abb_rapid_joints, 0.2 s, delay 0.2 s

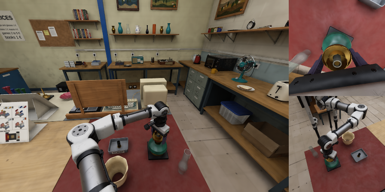R joints -37 91 88 110 -91 -91 163, 690 -146 952, 0 0 -100, 82 57 0, 77. Torso joints 681. Base. Camera 261 -10 1499, 87 -10 -49, -11 -99 0
MoveAbsJ [-36.9,90.9,88.5,109.8,-91.1,-91.1,162.5], vmax, fine, tool0;
g_MoveTo 77.1;
Set_torso [681.1];
Set_base [0.0,0.0,0.0];

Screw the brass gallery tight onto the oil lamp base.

MoveAbsJ [-36.9,91.1,88.3,109.9,-91.4,-91.2,162.4], vmax, fine, tool0;
g_MoveTo 95.5;
Set_base [-0.1,0.0,0.0];
